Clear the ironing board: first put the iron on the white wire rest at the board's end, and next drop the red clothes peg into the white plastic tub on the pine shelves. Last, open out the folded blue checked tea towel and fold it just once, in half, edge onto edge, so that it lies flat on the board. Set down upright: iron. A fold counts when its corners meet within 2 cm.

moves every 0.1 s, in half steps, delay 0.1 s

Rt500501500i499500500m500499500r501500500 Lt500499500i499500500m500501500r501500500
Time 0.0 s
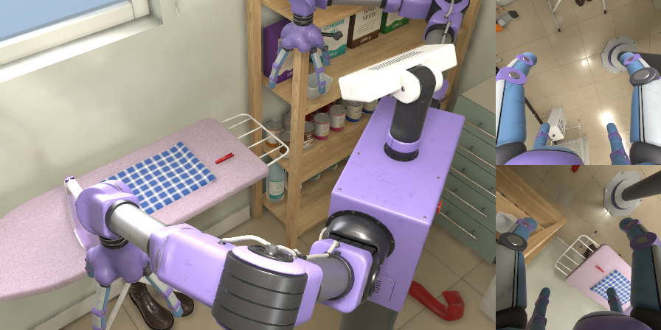C544 R538740600500600500416500446195t500390679i609500679m500609679r391500679 L433740400500600500546500589196t500610679i610500679m500390679r390500679

R489510496498498503500t500512500i488500500m500488500r512500500 L502504504504496498500t500488500i488500500m500512500r512500500
R471524490494496510500 L505512512508490493500i488500500m500512500r512500500
R451538481489496519500t500511500i489500500m500489500r511500500 L508522518511484488500t500489500i489500500m500511500r511500500
R435548472484496528500t500506499i490500499m500490499r510500499 L511526525515480486500t500494500i489500500m500511500r511500500
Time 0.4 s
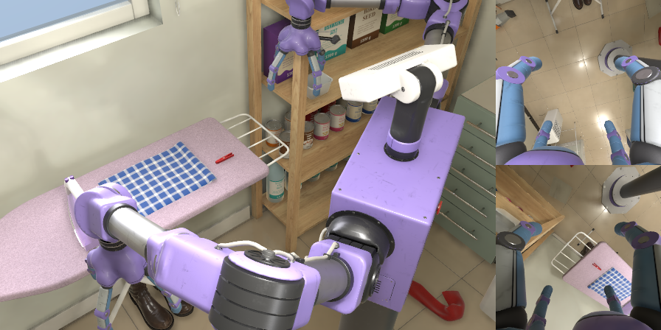C544 R534743599495600497417494444177t500401679i598500679m500598679r402500679 L434742402503600504541495591178t500599679i599500679m500401679r401500679

R427548462482494531500t500505500i489500500m500489500r511500500 L512528530519476483500t500495500i489500500m500511500r511500500
R424540456481494533500t500505500i489500500m500489500r511500500 L514528531520476482500t500495500i489500500m500511500r511500500
R427532455480496535500t500506500i488500500m500488500r512500500 L514526531521476480500t500494500i489500500m500511500r511500500
R429526454478498534500t500508500i489500500m500489500r511500500 L514524531519476479500t500493500i489500500m500511500r511500500
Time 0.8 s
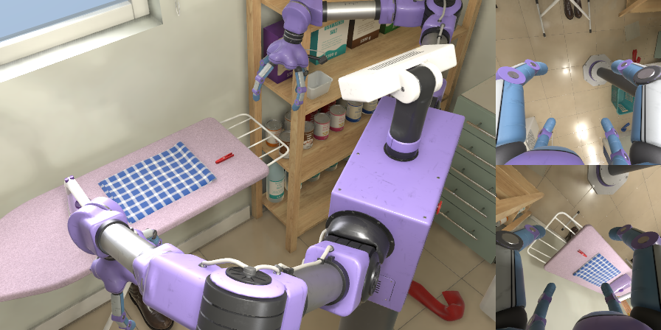C544 R518753590474595483423469443158t500408679i586500679m500586679r414500679 L437748409514597519523478595159t500592679i587500679m500413679r413500679

R429518454478500534500t500508500i489500500m500489500r511500500 L512522530518474481500t500492500i489500500m500511500r511500500
R434510455480502535500t500509500i488500500m500488500r512500500 L509522528518474481500t500491500i489500500m500511500r511500500
R437504457479502536500t500509500i488500500m500488500r512500500 L511518532519476479500t500491500i488500500m500512500r512500500
R438498459479502536500t500509500i488500500m500488500r512500500 L512516535516476480500t500491500i488500500m500512500r512500500
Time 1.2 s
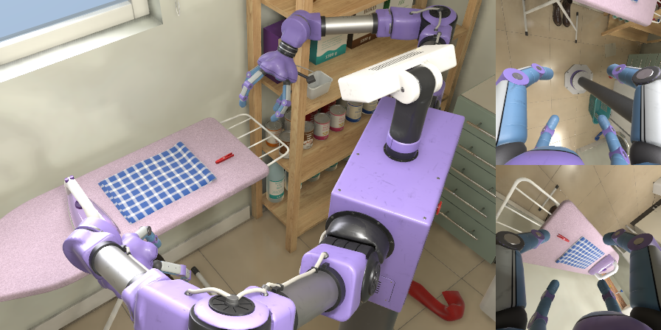C544 R504756579452582469434443450134t500418679i573500679m500573679r427500679 L440752416524590536500463593136t500582679i574500679m500426679r426500679

R440492460481504533500t500509500i488500500m500488500r512500500 L508518530516476479500t500491500i488500500m500512500r512500500
R445488464481506533500t500509500i488500500m500488500r512500500 L507514527517476478500t500491500i488500500m500512500r512500500
R449482468483506534500t500511500i488500500m500488500r512500500 L508512530517474478500t500489500i488500500m500512500r512500500
R451478474483508534500t500512500i488500500m500488500r512500500 L505510531517474478500t500488500i488500500m500512500r512500500
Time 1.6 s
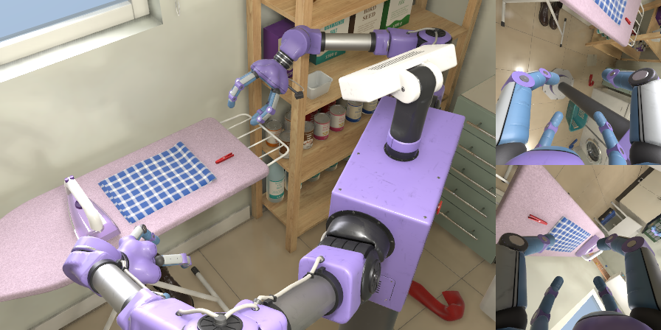C544 R491754571434563460449423462109t500430679i559500679m500559679r441500679 L443755424530580551476454586111t500571679i560500679m500440679r440500679

R452474479483512534500t500512500i487500500m500487500r513500500 L505510528517476478500t500488500i487500500m500513500r513500500
R457472487483514534500t500512500i487500500m500487500r513500500 L503508527515476478500t500488500i487500500m500513500r513500500
R464472491486514531500t500512500i494500500m500494500r506500500 L502506524514478480500t500487500i489500500m500511500r511500500
R472474496489514526500t500512500i494500500m500494500r506500500 L501504519513482482500t500487500i494500500m500506500r506500500
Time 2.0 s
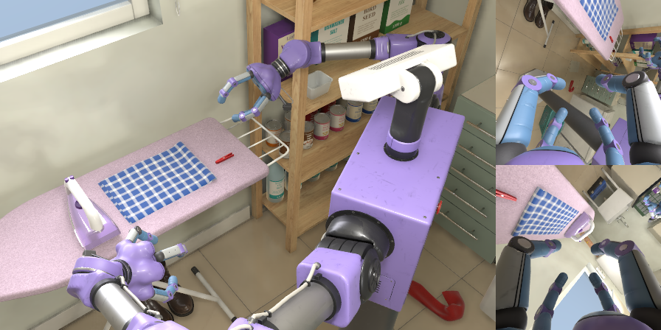C544 R481747566418540460467409476080t500445679i544500679m500544679r456500679 L444757430532568566453451574082t500556679i545500679m500455679r455500679

R478478501491512523500t500512500 L499504518511484485500t500487500i496500500m500504500r504500500
R479476504491514523500t500503499i493500498m500493498r507500498 L498502520512482484500t500496499i493500498m500507498r507500498
R477470508489520526500t500511495i480500492m500480492r520500492 L499502522514478480500t500489495i481500492m500519492r519500492
R477468512488524528500t500503499i495500498m500495498r505500498 L497504521516476477500t500496498i495500498m500505498r505500498
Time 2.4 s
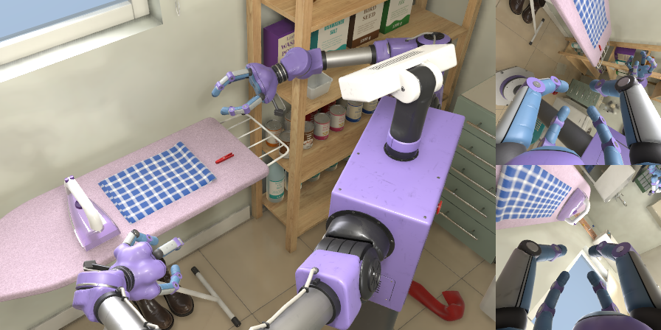C544 R476740567408522467482403485063t500456679i539500678m500539678r461500678 L444757435531558576438452562062t500543679i538500678m500462678r462500678

R480468518489526526500t500513497i486500495m500486495r514500495 L494504522516476477500t500488497i489500496m500511496r511500496
R485470526490528525500t500498503i511500504m500511504r489500504 L492502521516476477500t500502503i511500505m500489505r489500505
R488474532491530523500t500501500i501500501m500501501r499500501 L492500521516476477500i510500504m500490504r490500504
R493478535492532518500t500495502i512500504m500512504r488500504 L492500518516476477500
